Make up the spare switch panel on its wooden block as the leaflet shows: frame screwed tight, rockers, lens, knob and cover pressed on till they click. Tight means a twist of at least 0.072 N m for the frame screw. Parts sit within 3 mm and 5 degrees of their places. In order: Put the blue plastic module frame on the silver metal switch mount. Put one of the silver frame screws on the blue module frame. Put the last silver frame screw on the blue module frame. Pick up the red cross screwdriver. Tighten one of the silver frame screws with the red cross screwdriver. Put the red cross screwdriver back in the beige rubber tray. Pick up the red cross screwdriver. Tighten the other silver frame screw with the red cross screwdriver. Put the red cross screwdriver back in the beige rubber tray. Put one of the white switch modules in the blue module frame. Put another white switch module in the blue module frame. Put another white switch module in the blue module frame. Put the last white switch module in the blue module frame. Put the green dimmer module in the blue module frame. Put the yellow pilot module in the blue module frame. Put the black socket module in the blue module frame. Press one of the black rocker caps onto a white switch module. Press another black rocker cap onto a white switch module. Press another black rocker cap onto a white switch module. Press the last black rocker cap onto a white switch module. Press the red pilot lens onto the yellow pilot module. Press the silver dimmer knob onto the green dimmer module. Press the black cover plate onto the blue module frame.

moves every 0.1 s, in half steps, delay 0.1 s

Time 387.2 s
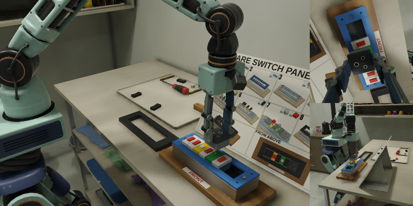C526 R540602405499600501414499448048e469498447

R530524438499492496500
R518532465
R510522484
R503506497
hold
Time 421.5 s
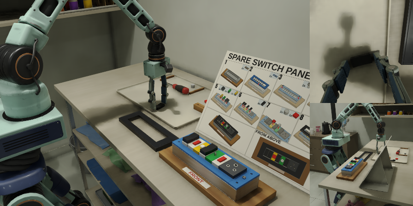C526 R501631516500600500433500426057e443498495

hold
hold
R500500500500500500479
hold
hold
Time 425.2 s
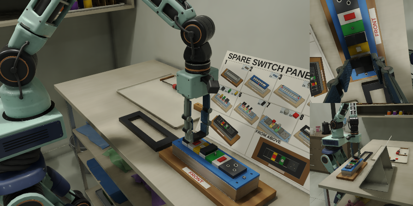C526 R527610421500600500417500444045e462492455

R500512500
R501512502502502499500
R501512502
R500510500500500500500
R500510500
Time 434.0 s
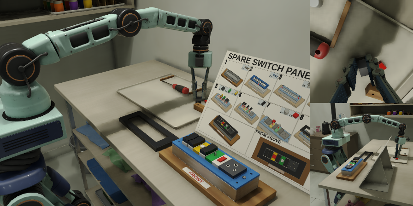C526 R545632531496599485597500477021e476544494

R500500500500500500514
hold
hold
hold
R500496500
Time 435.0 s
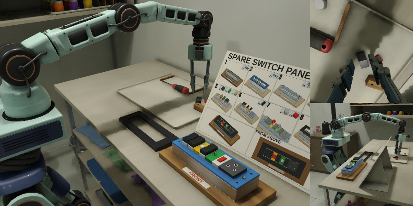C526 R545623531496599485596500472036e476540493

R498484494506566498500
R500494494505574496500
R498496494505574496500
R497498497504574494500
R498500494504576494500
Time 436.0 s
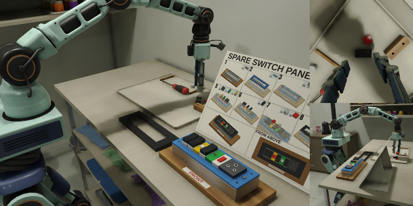C526 R544620528498600500496500400057e471524491

R498518494499526496500
R499514496
R499506498500502500500
hold
R500500500
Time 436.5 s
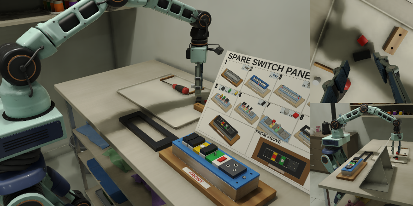C526 R544622527500600500477500403057e469522492

R501504502
R500518500500502500500
R498534501
R497540499
R500536500
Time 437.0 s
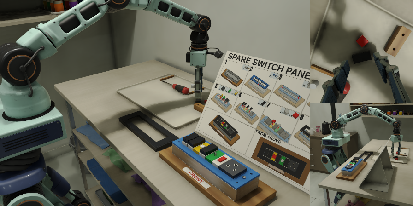C526 R544627527500600500477500403057e469524493

R502526499
R500518500
R500508500
hold
hold
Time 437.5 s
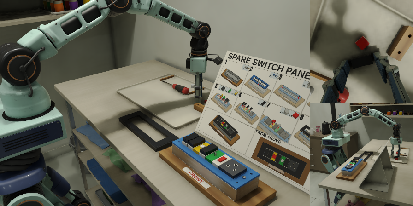C526 R544633527500600500477500403057e470527493

R500500500500500500479
hold
hold
hold
hold
hold
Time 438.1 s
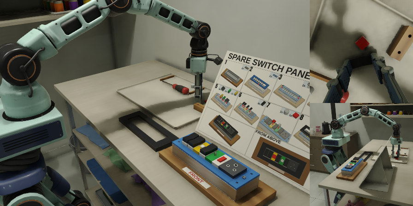C526 R544632527500600500477500403045e470527493

hold
hold
R500474500
R499446498
R494422494
R484416484
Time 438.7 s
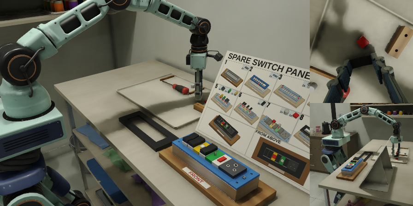C526 R544627527501600500477500403045e469523493

R467420462499506503500
R445432442499512503500
R430454426500514500500
R422476416498518501500
R420492410499518503500
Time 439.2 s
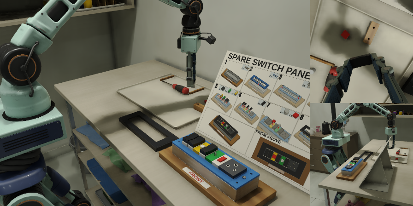C526 R533608515501600501470501405045e457501486

R424498409499518503500
R432500402499518503500
R443502397499518503500
R461502388499520503500
R479500383499520503500
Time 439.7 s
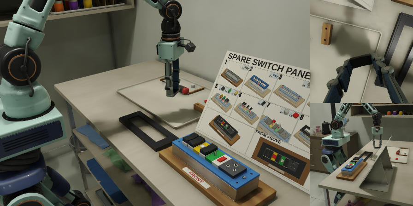C526 R514607489501600501454501411045e444485473

R499500382498520501500
R514500382498520501500
R530500385498520501500
R541500388498518501500
R550500389498518501500
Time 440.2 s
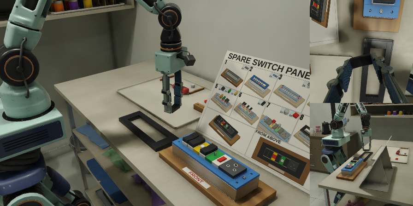C526 R514607457500600501438501422045e445482462

R551500391500516500500
R553500392500516500500
R553500392499518498500
R553502392497518499500
R551502393499518498500
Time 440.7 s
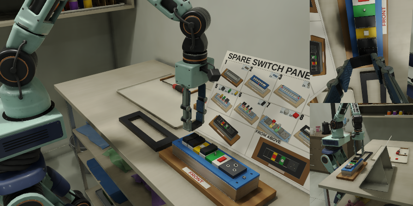C526 R528607428499600501426500433045e459489453

R549502400499518498500
R545506412499516498500
R533514434497510499500
R522518457
R509512482499500498500
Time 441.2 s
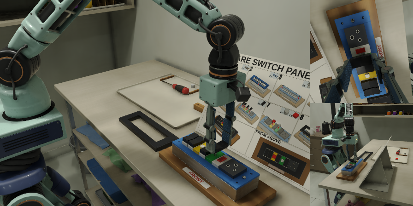C526 R540608403499600500417499444045e471500442

hold
hold
hold
R500502500
R500504500
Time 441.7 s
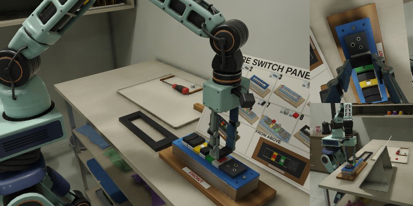C526 R541610401500600500417500444045e472502441

R500508500
R500510500
R500510500
R500510500
R500510500
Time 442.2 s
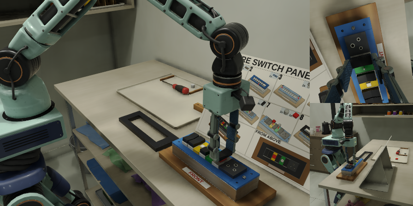C526 R541612401500600500417500444045e473503440

R500510500
R500510500
R500510500
R500512500
R500516500
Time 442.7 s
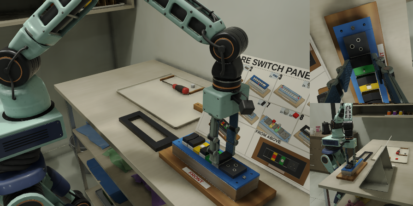C526 R541614401500600500417500444045e474503440

R502502499
hold
hold
hold
hold
hold
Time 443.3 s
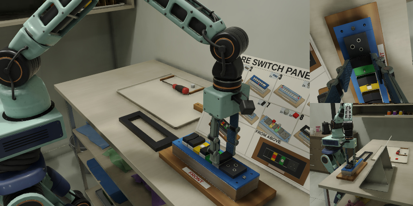C526 R541614401500600500417500444045e474504440

R501504502
R503506501
R501506504
hold
R499506504
hold
R497506503
R496506501
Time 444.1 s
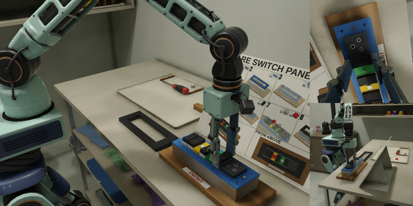C526 R541614401500600500417500444045e474503440

R496506499
hold
R499506496
hold
R501506497
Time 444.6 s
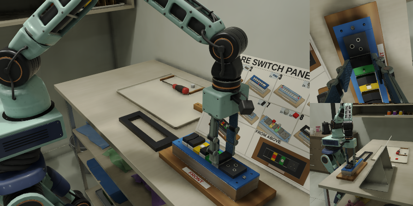C526 R541614401500600500417500444045e474503440

R503506497
hold
R504506499
R503506501
R503506503
R501506502
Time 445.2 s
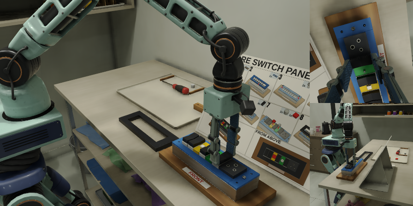C526 R541614400500600500417500444045e474504440

R499506503
hold
hold
R501506502
R503506503
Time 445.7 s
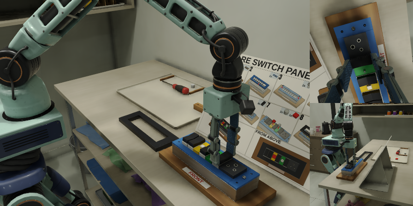C526 R541614400500600500417500444045e474504440

R504506505
R500506506
R498506507
R496506506
R495508504
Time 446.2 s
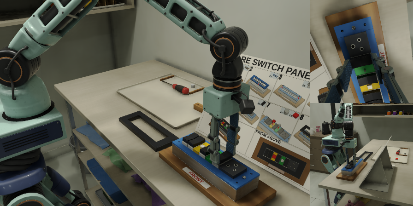C526 R541614401500600500417500444045e474503440

R494506500
R497502497
R498500494
R500500494
R502500493
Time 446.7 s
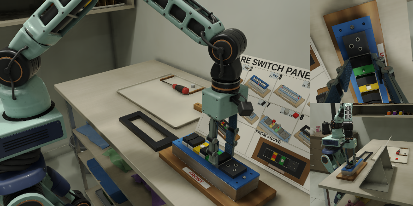C526 R540615401500600500417500444045e473503440

R502500493
R504500494
R507500496
R508500498
R508500499
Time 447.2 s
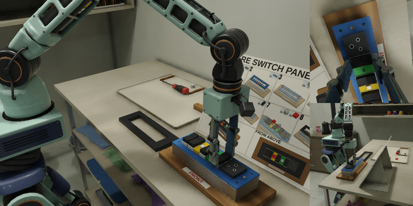C526 R541615401499600501417500444045e474504440

R506500500
R504500499
R501500497
hold
hold
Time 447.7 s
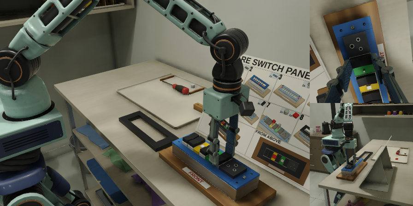C526 R541615401499600500417500444045e474504440

R501502497
R502506499
R502510499
R502512499
R502514499
R502502499
hold
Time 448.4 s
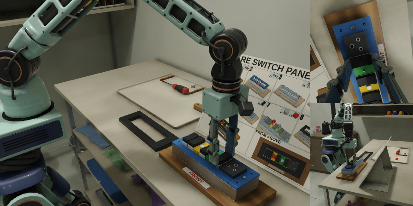C526 R541615401500600500417500444045e474504440

hold
hold
hold
hold
R502502499500500500514
R501502497500500500510
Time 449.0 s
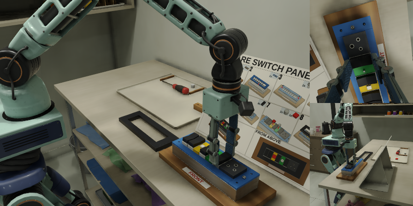C526 R541615401500600500417500444045e474504440

hold
hold
hold
R501484502
R499464503
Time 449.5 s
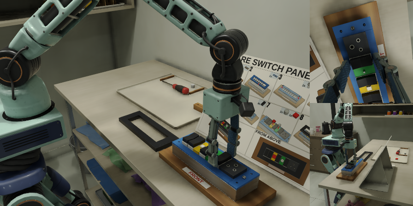C526 R541615401500600500417500444055e474504440

R485460524
R465472554500502500479
R448484580498506501500
R437492596498508501500
R433498604501508502500
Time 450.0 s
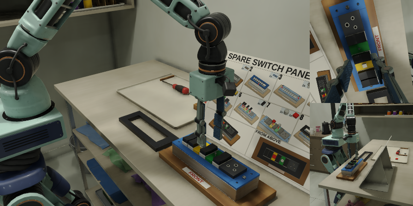C526 R533607414500600500415500447039e466495447

R433500604501506502500
R433500604501506502500
R432500606501508502500
R431500605501508502500
R432500602501506502500
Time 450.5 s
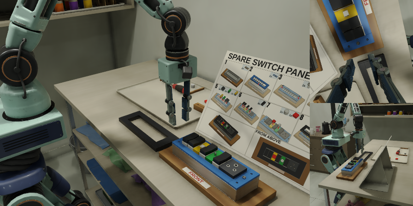C526 R514607442501600499412500453034e449483459

R432500602501506502500
R435500603501506502500
R447500608501508502500
R462500616501508502500
R499500614501508502500
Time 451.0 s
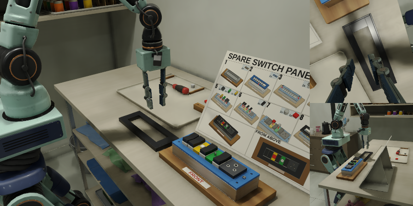C526 R498607471500600499409500459034e433478465

R541500607503510501500
R576502591503510501500
R595502578503508501500
R603500570502506499500
R603500565502506499500
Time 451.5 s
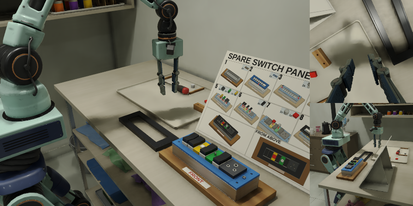C526 R514607496499600499406499466034e441487480

R606500566502506499500
R607504564501508497500
R605512563501508497500
R598520561501508497500
R581536549503506497500
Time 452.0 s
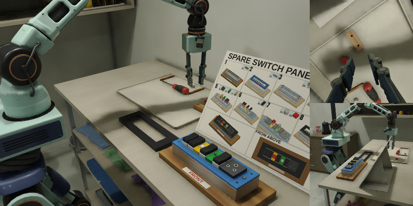C526 R541609514499600499404499472034e460508490

R559550533
R538556519
R520556508
R509540501
hold
